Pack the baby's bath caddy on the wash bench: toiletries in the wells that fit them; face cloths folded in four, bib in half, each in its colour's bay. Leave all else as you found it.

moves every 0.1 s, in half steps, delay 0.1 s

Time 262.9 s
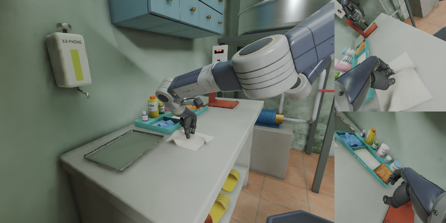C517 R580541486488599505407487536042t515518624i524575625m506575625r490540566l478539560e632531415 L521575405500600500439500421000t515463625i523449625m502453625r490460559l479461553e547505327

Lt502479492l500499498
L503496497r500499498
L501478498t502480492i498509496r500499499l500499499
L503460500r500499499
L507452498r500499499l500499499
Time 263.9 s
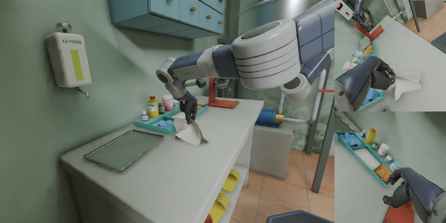C517 R580541486488599505407487536042t515518624i524575625m506575625r490540566l478539560e632531414 L522555407500600500446500416000t515461624i523449625m502453625r489457556l478458551e544498321

L518452531500466500500
L519470533500464500500
L521482537500464500500
L520492538500464500500
L520496538500464500500e494486510
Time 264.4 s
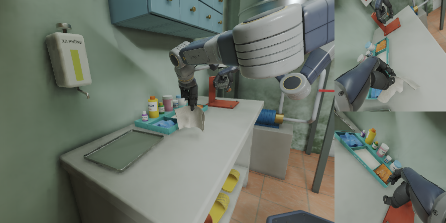C517 R580541486488599505407487536042t515518624i524575625m506575625r490540566l478539560e632532415 L526547416500600499474499404000t515461624i523449625m502453625r490457556l478458551e543495319

L520496538500464500500
L518496537502464501500
L518498537502464501500
L520500538500464500500
L520500538500464500500t502482493
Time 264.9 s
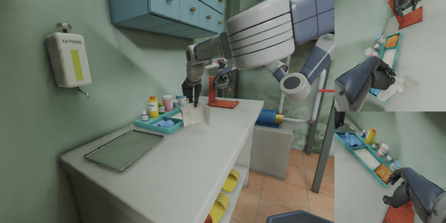C517 R580541486488599505407487536042t515518624i524575625m506575625r490540566l478539560e632532415 L531547426500600499508499400000t515461624i523449625m502453625r490457556l478458551e541492323

L519500536500464500500e497490534
L519500536500464500500e498492541
L520498538500464500500e500494548
L520500538500464500500e503496551
L515502537502464501500
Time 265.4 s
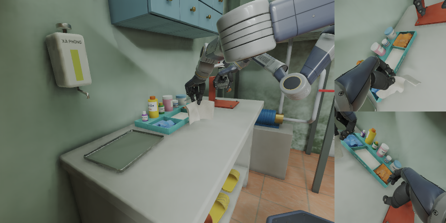C517 R580541486488599505407487536042t515518624i524575625m506575625r490540566l478539560e632532415 L536547438500600499544499410000t515461624i523449625m502453625r490457556l478458551e541489336

L514504539502464501500
L514506539500462500500
L515508537500464500500
L514508539502464501500
R501498498 L511510536502468501500
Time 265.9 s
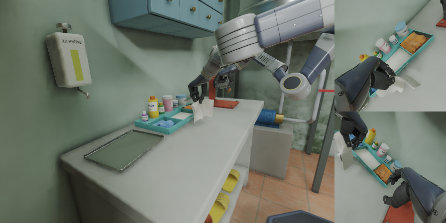C517 R580541486488599505407487536042t515518624i524575625m506575625r490540566l478539560e632532414 L539549449500600500573500431000t515461624i523449625m502453625r490457556l478458551e545491353

L508510531500474500500e522498554
L504506517500484500500
L503500505
hold
hold
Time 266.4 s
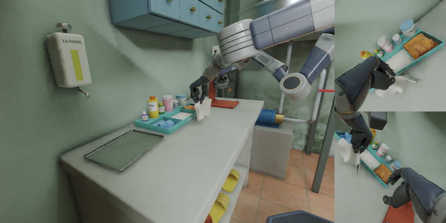C517 R580541486488599505407487536042t515518624i524575625m506575625r490540566l478539560e632532415 L540551454500600500581500441000t516461624i523449625m502453625r490457556l478458551e548491360

hold
L501498498499500502500
hold
hold
hold
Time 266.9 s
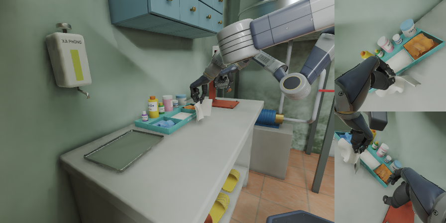C517 R580541486488599505407487536042t515518624i524575625m506575625r490540566l478539560e632532415 L540551454500600499581500441000t516461624i523449625m502453625r490457556l478458551e548491361

hold
hold
L501500498
hold
hold
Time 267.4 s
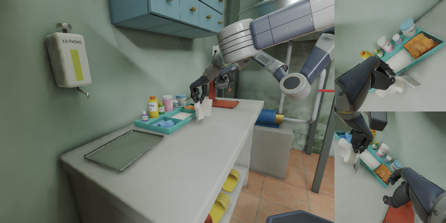C517 R580541486488599505407487536042t515518624i524575625m506575625r490540566l478539560e632532415 L540551454500600499581500441000t516461624i523449625m502453625r490457556l478458551e548491361

hold
hold
L489506506500492497500
L476514516500484497500
L470518522498480499500
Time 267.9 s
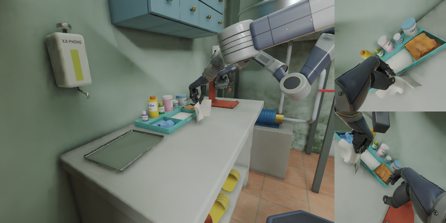C517 R580541486488599505407487536042t515518624i524575625m506575625r490540566l478539560e632532415 L538552455501600499583499445000t516461624i523449625m502453625r490457556l478458551e549491362

L469518526498482499500
L468516525500488500500
L467512522502492501500
L470510519503496503500
L470510519503502505500
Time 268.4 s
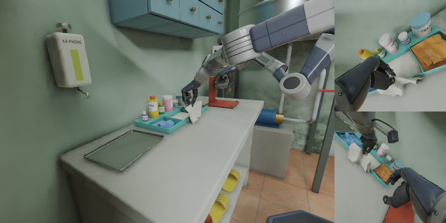C517 R580541486488599505407487536042t515518624i524575625m506575625r490540566l478539560e632532415 L529557462502600499590498456000t516461624i523449625m502453625r490457556l478458551e556492372

L473514516503506508500m503508496
L477518514505506510500
L478520513505508510500
L480520514506508511500m498510494
L481518515508508512500
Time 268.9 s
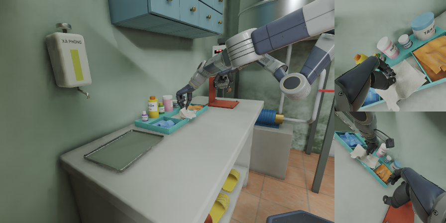C517 R580541486488599505407487536042t515518624i524575625m506575625r490540566l478539560e632532414 L521562467495600502587506450000t518462624i524449626m508452626r490457556l478458551e560494376

L484518515508508512500
L482518514508508512500
L482518514509508514500t500481493
L481516513511506512500
L482514511509506511500
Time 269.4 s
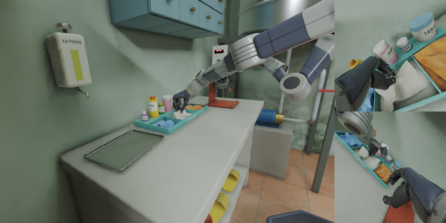C517 R580541486488599505407487536042t515518624i524575625m506575625r490540566l478539560e632532414 L516568472483598510581519445000t518462624i523449626m506452626r490457556l478458551e565497379

L485512508506504511500
L490506505506502508500
L497500500505502504500
hold
hold
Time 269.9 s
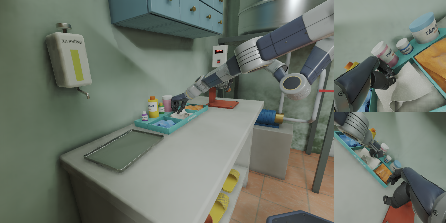C517 R580541487488599505407487536042t515518624i524575625m506575625r490540566l478539560e632532414 L512570475478596516578527443000t518462624i523448626m506452626r490457556l478458551e570499383

L501498496
hold
hold
hold
hold
L507502492498506499500
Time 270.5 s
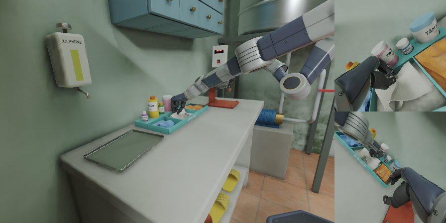C517 R580541486488599505407487536042t515518624i524575625m506575625r490540566l478539560e632532415 L512570475478596516578527444000t518462624i523448626m506452626r490457556l478458551e571499383

L512506489498510499500
L511508488498510499500
L509506489498510499500
L507502492
hold
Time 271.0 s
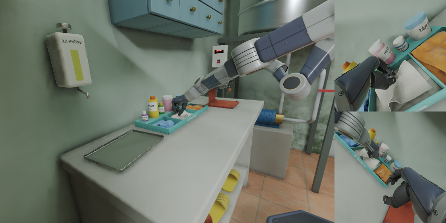C517 R580541486488599505407487536042t515518624i524575625m506575625r490540566l478539560e632532415 L514572473480597516573526437000t518461624i523448626m506452626r490457556l478458551e566501378

hold
hold
hold
L502496494e497494500
hold
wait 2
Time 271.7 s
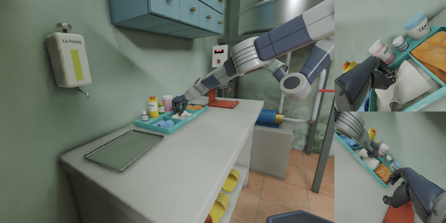C517 R580541486488599505407487536042t515518624i524575625m506575625r490540566l478539560e632531414 L514572473480597516573526437000t518461624i523448626m506452626r490457556l478458551e565500378

L500500497503502503500t499483493i498509496m500508495r500500501l500500501
L498500499506502505500t498492497i499502499m500500498r500500503
L498500499508500507500t498502499i500494499m500491499r500504506l501502505
L497498500506500508500t497505500i500492500m499488500r500503508l501502507
L496490502506500508500t497507501i500492500m499489501l501502506
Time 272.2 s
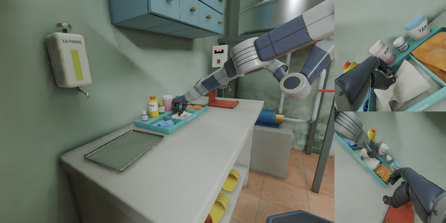C517 R580541486488599505407487536042t515518624i524575625m506575625r490540566l478539560e632532414 L513572474477595520572530437000t518461624i524446626m507449625r490458559l478459553e565500377

L497482503509500508500t499505501i500496501m500494501r500499503l500501504
L497470500509500511500t499502500i500499500m500499500r500500502l500500502
L497458497508500509500
L504448493502500501500e467474479
L512444486495500493500e462464477
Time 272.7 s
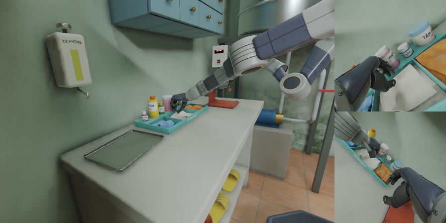C517 R580541486488599505407487536042t515518624i524575625m506575625r490540566l478539560e632531414 L512565475469591526569541440013t515467624i524440625m506439626r490460566l478461560e559497373

L525448474486500485500
L533458465483500480500
L525474474488500487500
L512492489494500495500
hold
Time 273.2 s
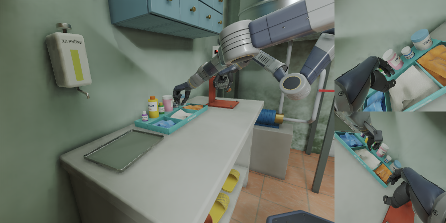C517 R580541486488599505407487536042t515518624i524575625m506575625r490540566l478539560e632532415 L517554468479596517573527437013t515467624i524439625m506439625r490460566l478461560e551491367

hold
hold
L501498498
L496498483500500497500
L484500457497498495500
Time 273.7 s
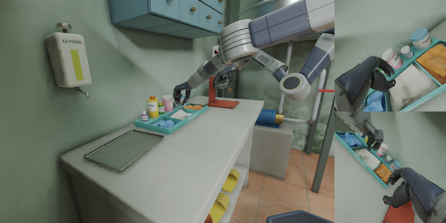C517 R580541487488599505407487536042t515518624i524575625m506575625r490540566l478539560e632532415 L517555467481597516573525437013t515467624i524440625m506439625r490460566l478461560e551490366

L474502432495496493500e471496448
L470502415494496492500e467492434
L466500409492494491500e470492428
L464498407492494491500e474492429
L464498410492496491500e478492431
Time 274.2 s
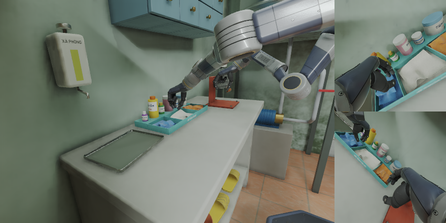C517 R580541486488599505407487536042t515518624i524575625m506575625r490540566l478539560e632531414 L510555447487599511577517439013t515467624i524440625m506439625r490460566l478461560e544489351

L465498413492496491500e484492436
L470498425492494491500e491494447
L479498445495496493500e493492465
L491500468495498496500
L498500487
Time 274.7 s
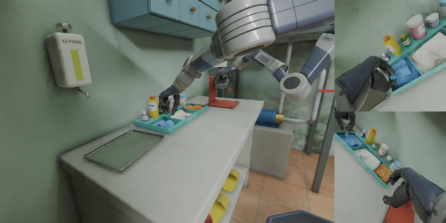C517 R580541486488599505407487536042t515518624i524575625m506575625r490540566l478539560e632532414 L502555427494600504581507441013t515467624i524439625m506439625r490460566l478461560e540487333

L501498496
hold
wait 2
L502498501
L503498503
L503498503
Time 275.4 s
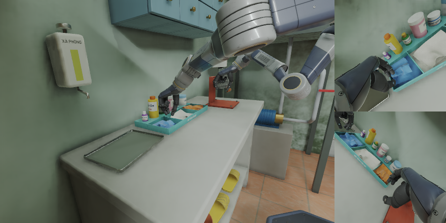C517 R580541486488599505407487536042t515518624i524575625m506575625r490540566l478539560e632532414 L501555426494600503581506441013t515467624i524440625m506439625r490460566l478461560e540486333

hold
hold
L521486482t500504500i500496500m500496500
L544474462t500512500i500487500m500487500
L559464451t500520500i500480500m500480500e496482444
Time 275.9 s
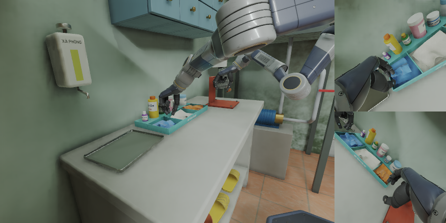C517 R580541486488599505407487536042t515518624i524575625m506575625r490540566l478539560e632532414 L503554425495600504581506441014t515468624i524439625m506439625r490460566l478461560e539486331

L567458447t500519500i500481500m500481500e499482443
L569458446e502482443
L565460448e502478449
L551470457
L535480469
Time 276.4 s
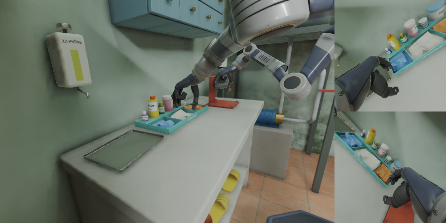C517 R580541486488599505407487536042t515518624i524575625m506575625r490540566l478539560e632532415 L522543410494600504581507442059t514490624i524416625m506416625r490460566l478461560e540481313

L517488483
hold
hold
hold
hold
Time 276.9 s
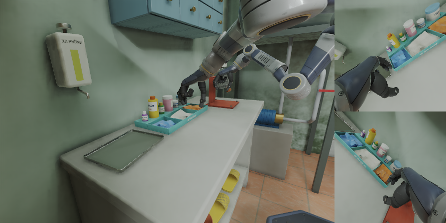C517 R580541486488599505407487536042t515518624i524575625m506575625r490540566l478539560e632532415 L525541407494600504581507441060t514491624i524416625m506415625r490460566l478461560e540480312

hold
hold
hold
hold
hold
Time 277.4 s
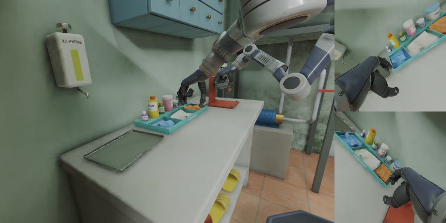C517 R580541486488599505407487536042t515518624i524575625m506575625r490540566l478539560e632532415 L525541407494600503581507441060t514491624i524416625m506415625r490460566l478461560e540480312

hold
hold
hold
hold
hold
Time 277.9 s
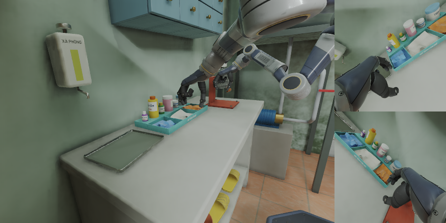C517 R580541486488599505407487536042t515518624i524575625m506575625r490540566l478539560e632532415 L525541407494600503581507441060t514491624i524416625m506415625r490460566l478461560e540480312

done
